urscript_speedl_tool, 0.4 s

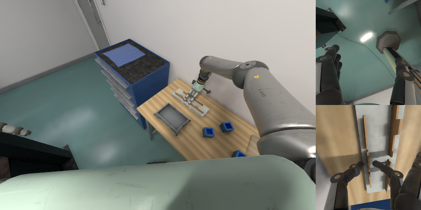R 294 671 544, -8 99 -8, -72 -11 -69, 19, tips 0 -19 145, 23 103 129, 0 18 146, -23 103 129. L -486 313 107, 0 100 0, 100 0 7, 126, tips 0 76 145, 23 -74 147, 0 -74 147, -23 -74 147. Base. Camera 719, 0 83 56, 100 0 0

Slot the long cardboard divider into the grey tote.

speedl(in_tool([0.000, 0.001, 0.022, 0.00, 0.00, 0.00]), a=5) # right
rq_move(240) # right
set_thumb([0.000, 0.011, 0.000]) # right
set_index([0.000, 0.000, 0.000]) # right
set_middle([0.000, -0.011, 0.000]) # right
set_ring([0.000, 0.000, 0.000]) # right
speedl(in_tool([0.001, -0.001, 0.000, 0.00, 0.00, 0.00]), a=5) # left
rq_move(0) # left
set_thumb([0.000, 0.000, 0.000]) # left
set_index([0.000, 0.000, 0.000]) # left
set_middle([0.000, 0.000, 0.000]) # left
set_ring([0.000, 0.000, 0.000]) # left
set_base([0.000, 0.000, 0.000])
